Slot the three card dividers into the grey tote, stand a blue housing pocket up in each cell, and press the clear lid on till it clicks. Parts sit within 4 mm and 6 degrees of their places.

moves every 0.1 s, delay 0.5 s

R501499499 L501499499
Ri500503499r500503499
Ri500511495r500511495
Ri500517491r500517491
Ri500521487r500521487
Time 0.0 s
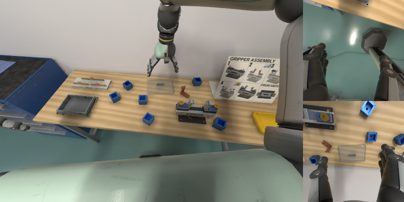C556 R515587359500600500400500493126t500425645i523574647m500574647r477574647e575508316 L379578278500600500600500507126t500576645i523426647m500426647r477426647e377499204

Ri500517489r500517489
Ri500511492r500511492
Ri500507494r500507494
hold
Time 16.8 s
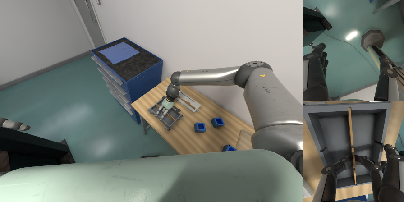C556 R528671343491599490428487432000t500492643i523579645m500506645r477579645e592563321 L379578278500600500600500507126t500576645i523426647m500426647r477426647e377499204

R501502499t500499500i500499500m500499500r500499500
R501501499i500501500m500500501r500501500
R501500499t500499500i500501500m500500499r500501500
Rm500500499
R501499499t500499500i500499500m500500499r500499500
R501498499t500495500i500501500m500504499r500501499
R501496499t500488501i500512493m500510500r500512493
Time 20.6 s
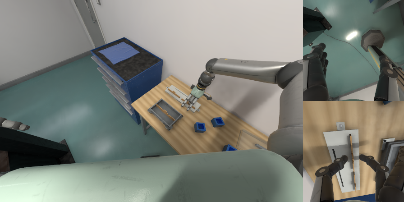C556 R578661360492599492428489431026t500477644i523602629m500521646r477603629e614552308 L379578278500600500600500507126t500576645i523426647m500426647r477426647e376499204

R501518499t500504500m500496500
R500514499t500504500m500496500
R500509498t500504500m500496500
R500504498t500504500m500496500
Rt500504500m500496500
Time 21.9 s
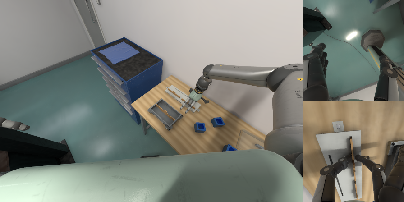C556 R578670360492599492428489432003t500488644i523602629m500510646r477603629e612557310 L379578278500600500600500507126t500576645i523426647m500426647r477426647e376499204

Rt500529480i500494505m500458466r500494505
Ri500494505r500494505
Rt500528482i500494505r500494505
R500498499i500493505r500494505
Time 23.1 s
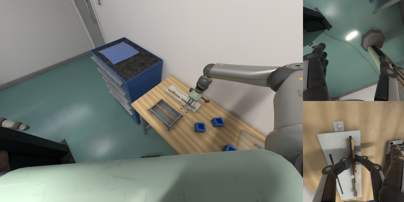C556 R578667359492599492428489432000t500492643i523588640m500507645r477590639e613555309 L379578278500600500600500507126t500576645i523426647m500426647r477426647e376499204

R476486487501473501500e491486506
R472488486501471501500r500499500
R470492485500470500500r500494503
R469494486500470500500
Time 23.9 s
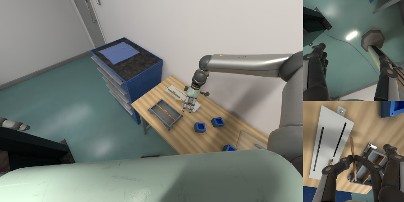C556 R564652353496599491482490402000t500492643i523578645m500507645r477587641e609545312 L379578278500600500600500507126t500576645i523426647m500426647r477426647e376499204

R472505486499471501500e474496513
R476507488499476502500
R482511490499482501500
R490513494499488501500
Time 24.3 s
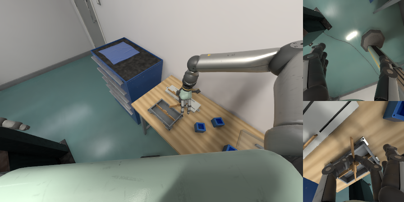C556 R550651347500599489528489404000t500492643i523577645m500507645r477580644e601543317 L379578278500600500600500507126t500576645i523426647m500426647r477426647e377499204

R496511497
R500507498
R501502498501500500500
hold
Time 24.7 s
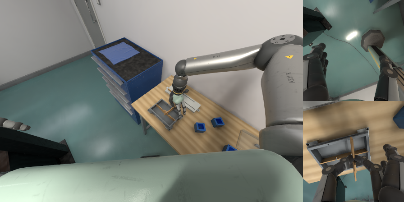C556 R538654341503599488563489423000t500492643i523577645m500507645r477578645e591543322 L379578278500600500600500507126t500576645i523426647m500426647r477426647e377499204

hold
hold
R501504501498500499500
R501508502496500498500
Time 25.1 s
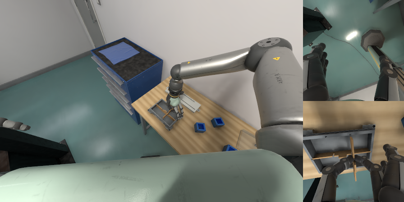C556 R536658340503599487569488428000t500492643i523577645m500507645r477578645e589545323 L379578278500600500600500507126t500576645i523426647m500426647r477426647e377499204

R501509501497500498500
R501507499
R501505499499500500500
R501503499
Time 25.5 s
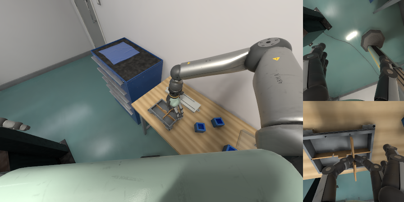C556 R536658340504599488569488428000t500492643i523577645m500507645r477578645e588545323 L379578278500600500600500507126t500576645i523426647m500426647r477426647e377499204

R501501499500500501500
hold
hold
R502500500501500499500
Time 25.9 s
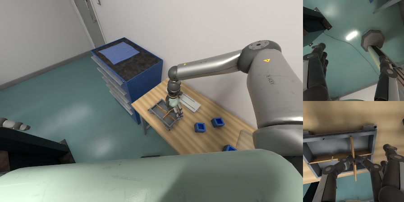C556 R536662340506598484568484429000t500492643i523577645m500507645r477578645e585548324 L379578278500600500600500507126t500576645i523426647m500426647r477426647e377499203

R503501500
R502501499502500499500
R501502499502500498500
R500501499502500498500
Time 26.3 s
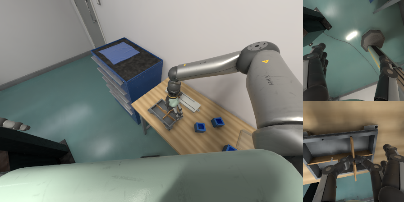C556 R536663341505598483569484429000t500492643i523577645m500507645r477578645e585548324 L379578278500600500600500507126t500576645i523426647m500426647r477426647e377499204

R500501498502500498500
hold
hold
hold
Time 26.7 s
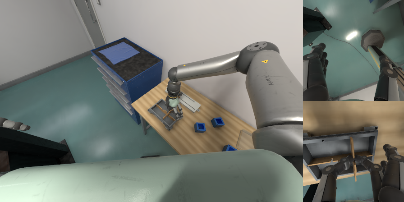C556 R536663341507599485568485429000t500492643i523577645m500507645r477578645e584548325 L379578278500600500600500507126t500576645i523426647m500426647r477426647e377499204

hold
hold
R502499499
hold
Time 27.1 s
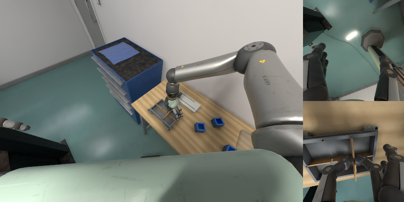C556 R536664341509599487568484428000t500492643i523577645m500507645r477578645e583549325 L379578278500600500600500507126t500576645i523426647m500426647r477426647e377499204

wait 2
R501504499500500499500
R500508499501500498500
R500510499t500527483m500457465
R500510499
R501510499
R501508499
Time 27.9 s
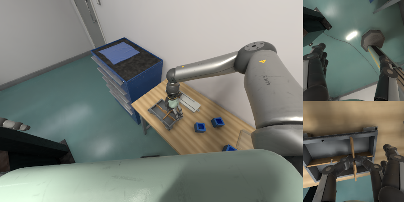C556 R536664341510599487568484428000t500492643i523577645m500507645r477578645e583549325 L379578278500600500600500507126t500576645i523426647m500426647r477426647e377499204

R501505499
R500502500
R500501499
R501500499
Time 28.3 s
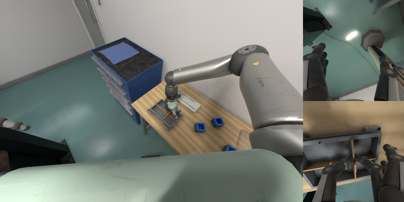C556 R536670341511599488568483428000t500492643i523577645m500507645r477578645e581552325 L379578278500600500600500507126t500576645i523426647m500426647r477426647e377499204

hold
hold
R501501499t500514493m500475486
Rt500499500m500499500
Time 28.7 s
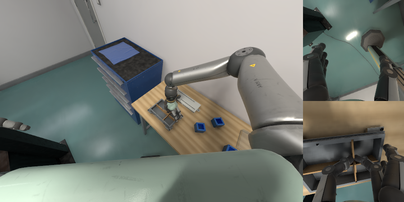C556 R536671341511599488568483428000t500492643i523578645m500507645r477578645e580553326 L379578278500600500600500507126t500576645i523426647m500426647r477426647e377499204

Rm500500501
R502500499m500500499
Rt500499500m500500499
R502499499m500500499
R501498499t500495500i500502499m500504499r500502499
R501497499t500489501i500512494m500510500r500512494
R501494499t500486501i500517491m500512500r500517490
R500489499t500491501i500516490m500509501r500516490
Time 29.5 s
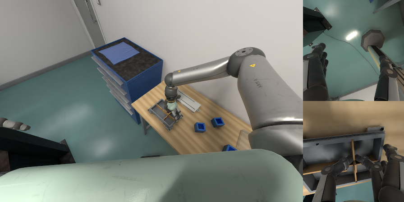C556 R536671341511599488568484428001t500490643i523578645m500510646r477578645e581553326 L379578278500600500600500507126t500576645i523426647m500426647r477426647e377499204

R500483499i500512491r500512491
R501479500500501500500i500509493r500509493
R504479505501506500500t500499500i500507495e505487498
R506480511501513501500i500504497e508489497
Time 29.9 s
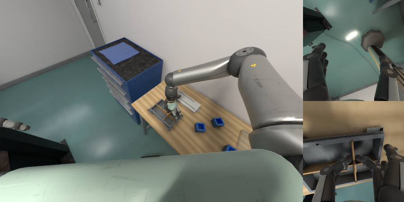C556 R536670341511599488568484428017t500482644i523588640m500517646r477588640e581552325 L379578278500600500600500507126t500576645i523426647m500426647r477426647e377499204

R510483518502520500500r500502499e510493497
R511487524503525500500i500501499e509498497
R513491528503528500500e508500498
R513493530502530501500
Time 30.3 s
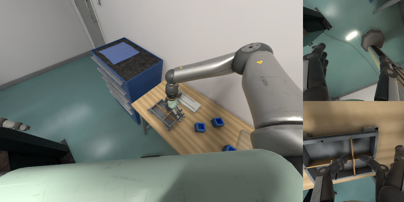C556 R536663341511599488566484427026t500478645i523600631m500521646r477600631e583547325 L379578278500600500600500507126t500576645i523426647m500426647r477426647e377500204

R513495532502531501500
R514499530502531500500
R514498532502530500500
R514499532501530501500
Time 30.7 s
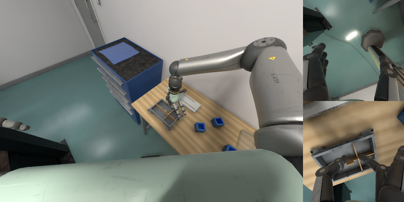C556 R540655350507599489540487409027t500477645i523602630m500522646r477603629e588545323 L379578278500600500600500507126t500576645i523426647m500426647r477426647e377499204

R513500532501531501500
R514502530501530501500
R513504527500528501500
R512506524500526501500
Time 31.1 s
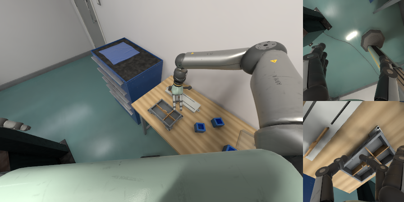C556 R545655364501599490494490401027t500477645i523601630m500522646r477603629e588549323 L379579278500600500600500507126t500576645i523426647m500426647r477426647e376500204

R509509519500520500500
R506511513500514500500
R502510507500508500500
R501507503501503500500
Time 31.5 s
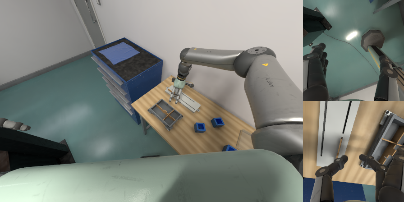C556 R551656378495599491450490414027t500477645i523601630m500522646r477603629e584554324 L379579278500600500600500507126t500576645i523426647m500426647r477426647e376500203

R501503500
hold
hold
hold
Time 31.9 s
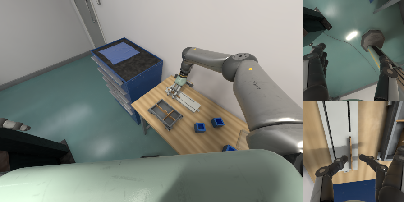C556 R554661386492599491428488431027t500477645i523601630m500522646r477603629e577560326 L379579278500600500600500507126t500576645i523426647m500426647r477426647e376500203

R499505499t500501500m500499500
R498512499t500504500m500496500
R498517498
R499517499t500504500m500496500
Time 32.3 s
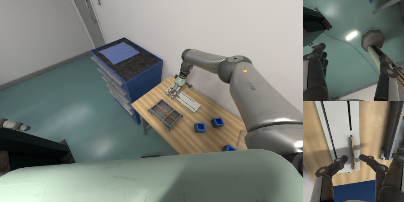C556 R554662387492599492428489432027t500477645i523601630m500522646r477603629e577560326 L379579278500600500600500507126t500576645i523426647m500426647r477426647e376500203

R500515498t500504500m500496500
R500510498500500500500t500504500m500496500
Rt500504500m500496500
R501500498t500504500m500496500
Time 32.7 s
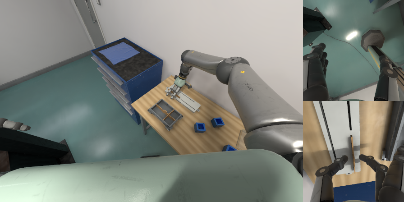C556 R553665387492599492428489431023t500479645i523601630m500520646r477603629e574564326 L379579278500600500600500507126t500576645i523426647m500426647r477426647e376500203

Rt500504500m500496500
Rt500504500m500496500
Rt500504500m500495500
Rt500504500m500495500
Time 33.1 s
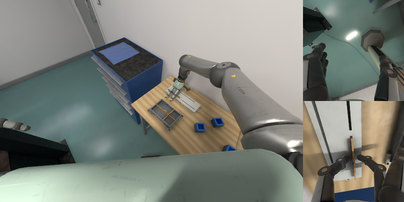C556 R553671387492599492428489432013t500484645i523601630m500515646r477603629e571567326 L379579278500600500600500507126t500576645i523426647m500426647r477426647e376500203

Rt500504500m500495500
Rt500499500m500499500
Rt500511494i500499500m500482490r500498502
Rt500523487i500497503m500466476r500495504
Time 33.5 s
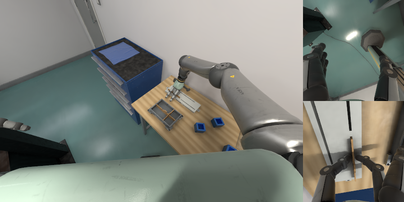C556 R553671387492599492428489432004t500488645i523601630m500510646r477603629e571567326 L379579278500600500600500507126t500576645i523426647m500426647r477426647e376500203

R500499498t500531480i500494505m500458465r500494505
Rt500529481i500494505m500459467r500494505
R501499498i500494505r500494505
Ri500494504r500494505
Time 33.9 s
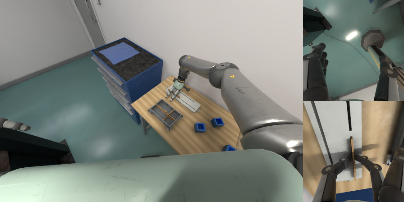C556 R553671387492599492428489432000t500489644i523601631m500507646r477602629e571567326 L379579278500600500600500507126t500576645i523426647m500426647r477426647e376500203

R501497498r500493505
R501492498i500497502
R501486498500501500500i500495503
R500481497500503500500r500498501
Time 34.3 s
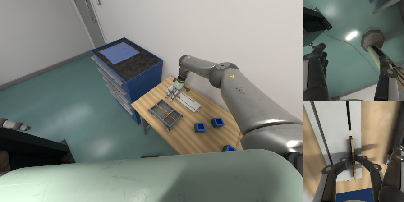C556 R553671387492599492428489432000t500492643i523593638m500506645r477595636e571567326 L379579278500600500600500507126t500576645i523426647m500426647r477426647e376500203

R499477494500507500500r500497501
R496477491501513499500i500497501r500497502
R492479486501518498500r500496502
R488481481501522498500i500497501r500495503e524490494
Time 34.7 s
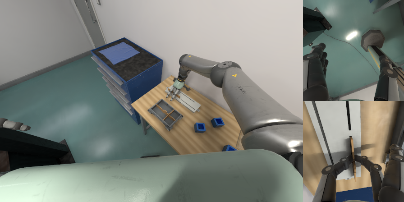C556 R553668387492599492428489432000t500492643i523588640m500506645r477589640e573565326 L379579278500600500600500507126t500576645i523426647m500426647r477426647e376500203

R484484478501525499500t500527482i500496502r500498501e521493495
R480486475501527499500i500495502m500458466r500498501e517494494
R478489472501529499500e513495495
R477493469502530500500e512500495
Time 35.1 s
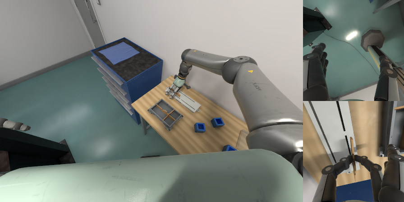C556 R550659383493600495416491446000t500492643i523583643m500506645r477586642e583559324 L379579278500600500600500507126t500576645i523426647m500426647r477426647e376500203

R475494467502531500500e507504497
R474496467501532500500r500498501e501507499
R474498469502531501500e496501502
R473499469502532502500e494498503
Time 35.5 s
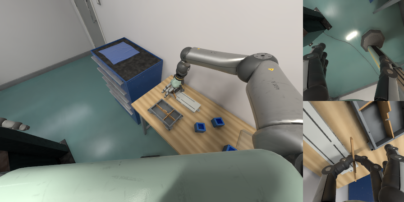C556 R542652373494600500402494483000t500492643i523578645m500506645r477582643e592556321 L379578278500600500600500507126t500576645i523426647m500426647r477426647e377499204

R475501469502531502500e489495505
R478505471502528502500e488499505
R482509476502523502500
R489514483501516502500
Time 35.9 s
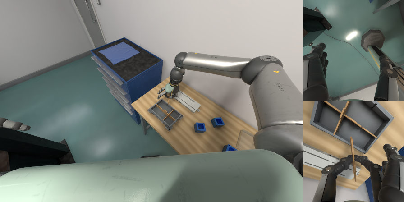C556 R530651360495600506405494529000t500492643i523578645m500506645r477581644e594557321 L379578278500600500600500507126t500576645i523426647m500426647r477426647e376500204

R495514490500510501500
R499511496
R500506499501501500500
hold
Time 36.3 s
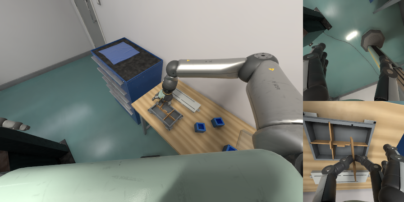C556 R521653348496599511424490565000t500492643i523578645m500506645r477581644e590557323 L379578278500600500600500507126t500576645i523426647m500426647r477426647e377499204

hold
hold
hold
hold
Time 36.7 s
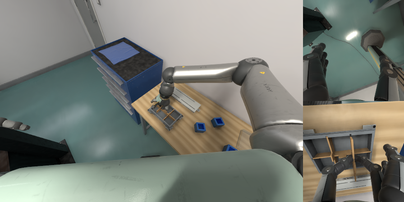C556 R519658346497599512431489571000t500492643i523578645m500506645r477580644e588561323 L379578278500600500600500507126t500576645i523426647m500426647r477426647e377499204

hold
R502500500
hold
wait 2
R501504497501500501500
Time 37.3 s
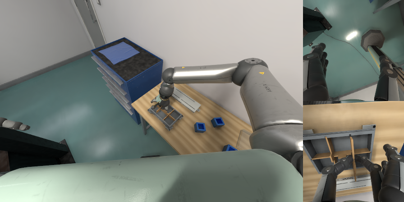C556 R519658346497599513431489571000t500492643i523578645m500506645r477580644e588561323 L379578278500600500600500507126t500576645i523426647m500426647r477426647e377499204

R501508497502500502500
R501509498
R501507499
R500505499501500500500
R500503499502500499500
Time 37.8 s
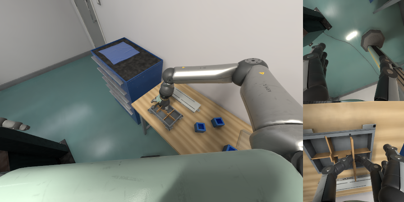C556 R519658346496599513431488571000t500492643i523578645m500506645r477580644e588562322 L379578278500600500600500507126t500576645i523426647m500426647r477426647e377499204

hold
R501500498
hold
hold
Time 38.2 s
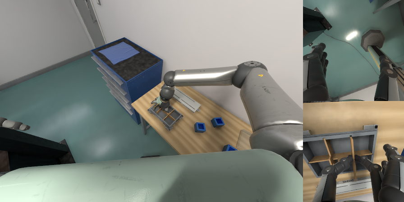C556 R519662346495599514431486571000t500492643i523578645m500506645r477580644e589564322 L379578278500600500600500507126t500576645i523426647m500426647r477426647e377499204

R501500499499500501500
R500501498498500502500
R500501498498500503500
R501501499498500503500
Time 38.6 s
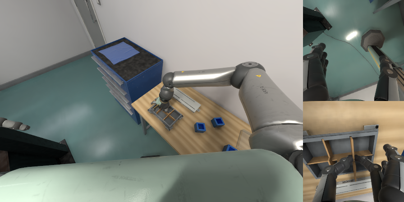C556 R519663346496599516431486571000t500492643i523578645m500506645r477580644e588564322 L379578278500600500600500507126t500576645i523426647m500426647r477426647e377499204

R502501500498500502500
R502501500498500502500
hold
hold
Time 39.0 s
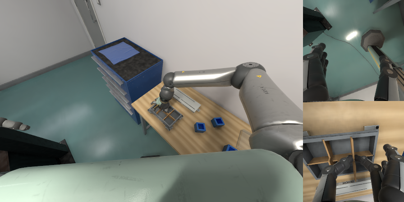C556 R518663345494599514431486571000t500492643i523578645m500506645r477580644e590565321 L379578278500600500600500507126t500576645i523426647m500426647r477426647e377499204

hold
R501502499
R501506499500500501500
R501509499
